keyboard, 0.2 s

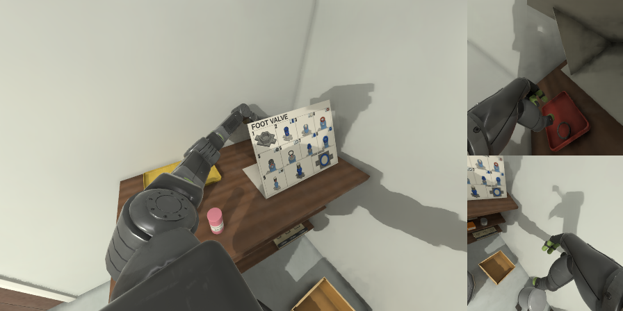R 420 139 -107, 0 100 0, 65 0 76, 62, tips 15 8 124, 24 85 125, 6 86 125, -10 40 66, -21 39 60. L 171 467 718, 27 96 10, -89 29 -34, 17, tips 15 -24 124, 16 -70 125, 6 -43 74, -10 -40 66, -21 -39 59. Base. Head 55 38. Camera 1375, -3 64 77, 100 5 0

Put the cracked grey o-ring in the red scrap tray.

R> d1 L> a15 r2 s7 thumb 1 1 0 index -1 -1 0
